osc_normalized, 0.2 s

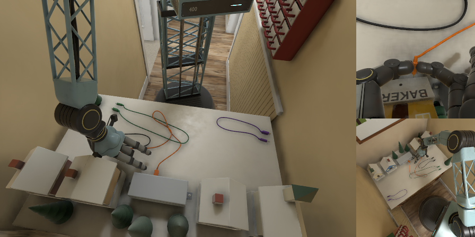R 642 -470 32, 6 12 -99, 42 90 14, 3, tips 0 -15 157, 30 106 171, 0 10 159, -30 106 171. Base. Camera 923 -321 676, -52 15 -84, 24 97 2

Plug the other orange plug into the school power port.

[-0.009, 0.008, 0.042, 0.000, 0.000, 0.000, 1.00, 0.000, 0.000, 0.000, 0.000, -0.022, 0.012, 0.000, 0.000, 0.000, 0.000, -0.021, 0.008, 0.000, 0.000, 0.000]
